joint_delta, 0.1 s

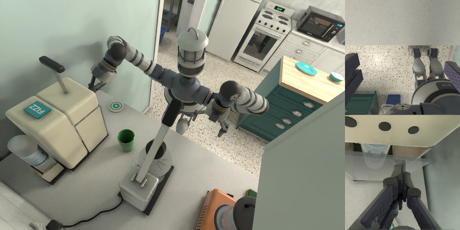R joints 163 45 73 90 -92 -96 37, 496 -311 228, 58 -30 -75, -10 -95 30, 0. L joints 170 39 72 85 -46 -115 48, 340 220 218, 0 0 -100, 0 -100 0, 120. Torso joints 392. Camera 813 171 782, -61 -16 -78, -46 87 18

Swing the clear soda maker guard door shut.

R498497499497499503500500
